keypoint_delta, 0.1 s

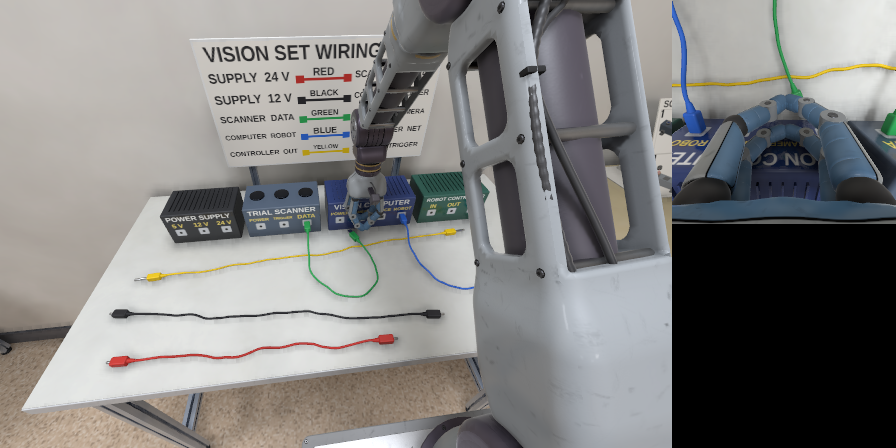R 72 496 543, -1 100 -6, -99 -2 -17, 0, tips 19 -3 146, 18 6 148, -18 6 142, -18 -4 141. Base. Head -7 43. Camera 1392, 0 68 73, 100 0 0

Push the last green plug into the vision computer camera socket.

R500500504500500500500500500t500531478i500454462m500468478r500530479 B500500500 E500500
